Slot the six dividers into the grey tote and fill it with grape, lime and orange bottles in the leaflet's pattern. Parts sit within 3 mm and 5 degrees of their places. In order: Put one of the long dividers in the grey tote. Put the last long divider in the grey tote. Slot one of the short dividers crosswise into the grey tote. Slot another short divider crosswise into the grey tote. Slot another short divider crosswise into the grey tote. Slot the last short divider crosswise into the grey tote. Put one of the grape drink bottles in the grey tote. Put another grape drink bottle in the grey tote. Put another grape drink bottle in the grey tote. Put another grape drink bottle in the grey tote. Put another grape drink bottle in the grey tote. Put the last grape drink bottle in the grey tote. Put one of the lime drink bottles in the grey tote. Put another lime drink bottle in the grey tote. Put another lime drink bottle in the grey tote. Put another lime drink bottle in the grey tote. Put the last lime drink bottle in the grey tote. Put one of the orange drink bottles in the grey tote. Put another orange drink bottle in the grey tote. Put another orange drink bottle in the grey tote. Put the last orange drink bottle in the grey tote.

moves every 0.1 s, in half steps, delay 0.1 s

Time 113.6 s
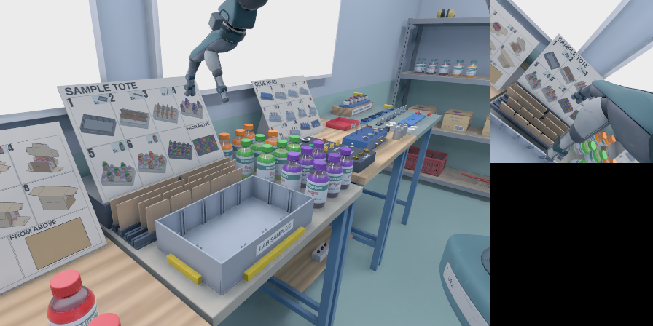C522 R476529421500600500423500564096t515488623i521606624m504606625e569468349

R500500500 B506502523
R501500501 B504502516
R503500503
hold
R500498500
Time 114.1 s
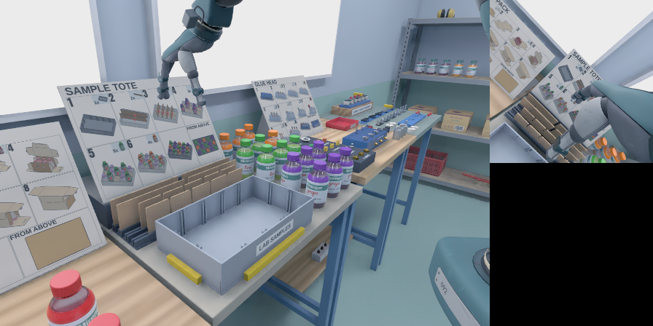C522 R467529411500600500419500558096t515488623i521606624m504606625e564468346

hold
hold
hold
hold
hold
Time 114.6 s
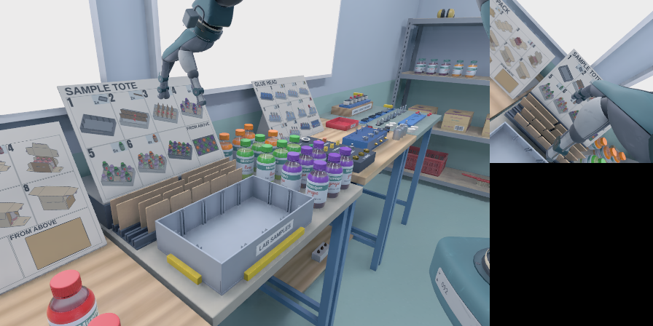C522 R467529411500600500419500558096t515488623i521606624m504606625e565468346

hold
hold
R503506503t500509501i500491501m500491500 B500500500
R504514507t500511501i500488501m500488500
R507524510500502500500t500514501i500487500m500488500
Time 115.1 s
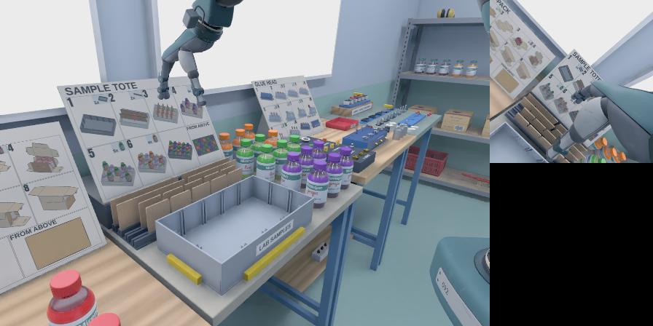C522 R467529411500600500419500558096t515490624i521603625m504604625e565468346

R509534514500504500500t500512500i500489500m500488500
R513540518t500512500i500488500m500488500
R514540520500504500500t500512500i500488500m500488500
R514540520500504500500t500512500i500488500m500488500
R514542520500504500500t500510500i500488500m500488500
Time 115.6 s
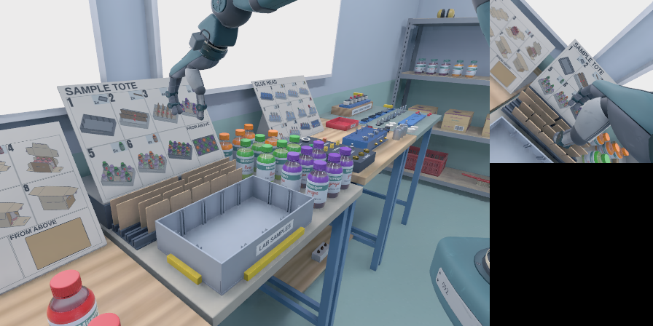C522 R470540415500600500421500561053t515513625i521579625m504581625e564469348

R516544521t500509500i500488500m500488500
R514544523501504499500t500509500i500490500m500488500
R516542521t500510500m500495500
R514540520501504501500t500504500i500497500m500496500
R513538518501504501500t500504500
